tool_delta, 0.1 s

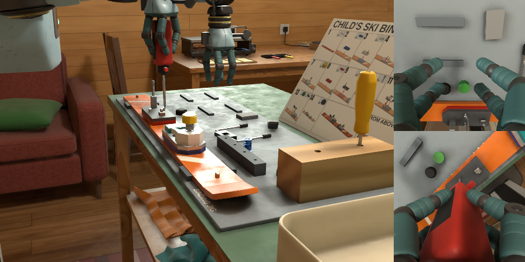R -85 125 1069, 1 100 1, -40 1 -92, 15, tips 19 -16 129, 19 16 129, -19 18 130, -19 -19 130. L 59 211 1141, 0 100 0, 34 0 -94, 39, tips 19 28 131, 19 -28 131, -19 -28 131, -19 28 131. Base. Camera 1140, 0 30 95, 100 0 0

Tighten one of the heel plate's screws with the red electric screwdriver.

R500499508499499500485t499524487i500464476m500460473r500541473 L501500500500500500501t500500500i500499500m500500500r500500500 B500500500
